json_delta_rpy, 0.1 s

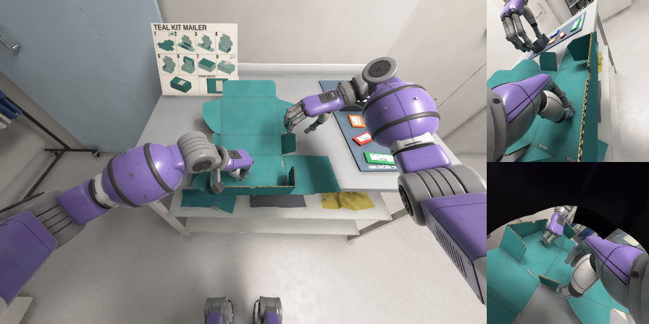R 552 -173 940, 10 29 -95, -15 95 28, 50, tips 15 15 124, 21 79 125, 4 81 125, -12 81 122. L 440 11 837, 5 3 -100, -56 83 0, 0, tips 14 -44 123, 21 -48 124, 6 -45 122, -10 -43 57. Base. Head 0 54. Camera 149 0 1327, 58 0 -81, 0 -100 0

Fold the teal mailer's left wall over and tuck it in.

{"right": {"position": {"x": 1.2, "y": 3.0, "z": -9.1}, "grip": 0.55}, "left": {"thumb": {"thumb_x": 0.5, "thumb_y": -3.8, "thumb_z": -3.0}, "index": {"index_x": -1.0, "index_y": 3.3, "index_z": -2.8}, "middle": {"middle_x": 0.1, "middle_y": 1.3, "middle_z": -1.7}}}
